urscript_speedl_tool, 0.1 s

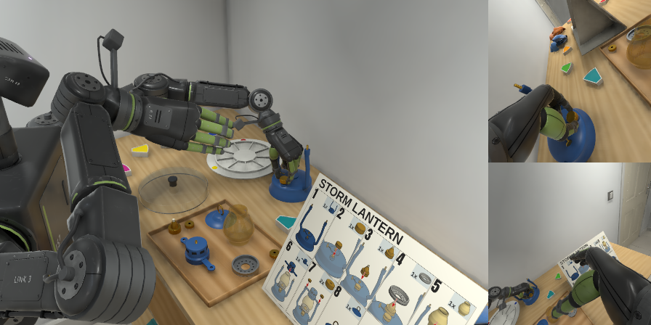R -90 418 806, 29 60 75, 94 -2 -35, 96, tips 15 -12 123, 21 106 124, 4 106 125, -13 107 122, -28 104 102. L 93 802 1209, 0 100 0, -71 0 71, 10, tips 15 -30 124, 15 -65 125, 7 -44 67, -10 -40 59, -21 -40 54. Base. Camera 870, -1 53 85, 100 2 0

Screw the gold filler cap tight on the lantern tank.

speedl(in_tool([0.000, 0.000, 0.000, 0.00, 0.00, 0.00]), a=5) # right
rq_move(0) # right
set_thumb([0.000, 0.000, 0.000]) # right
set_index([0.000, 0.000, 0.000]) # right
set_middle([0.000, 0.000, 0.000]) # right
set_ring([0.000, 0.000, 0.000]) # right
set_little([0.000, 0.000, 0.000]) # right
speedl(in_tool([0.000, 0.000, 0.000, 0.00, 0.00, 0.00]), a=5) # left
rq_move(255) # left
set_thumb([0.005, 0.027, 0.007]) # left
set_index([-0.003, -0.064, 0.016]) # left
set_middle([0.001, 0.000, 0.016]) # left
set_ring([0.002, -0.007, 0.011]) # left
set_little([0.000, 0.000, 0.000]) # left
set_base([0.000, 0.000, 0.00])
